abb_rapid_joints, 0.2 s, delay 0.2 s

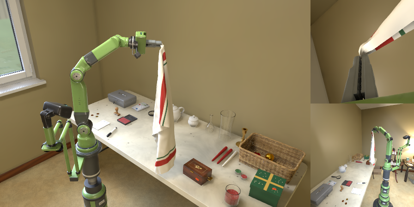R joints -2 -4 62 -13 42 102, 451 13 823, 100 2 -7, -7 36 -93, 2. Camera 363 -1301 1153, 3 89 -45, 100 -4 0
MoveAbsJ [-2.4,-4.2,62.0,-13.0,41.9,102.2], vmax, fine, tool0;
g_MoveTo 2.3;

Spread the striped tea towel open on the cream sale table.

MoveAbsJ [2.7,-0.3,62.9,-11.6,31.5,104.6], vmax, fine, tool0;
g_MoveTo 4.4;
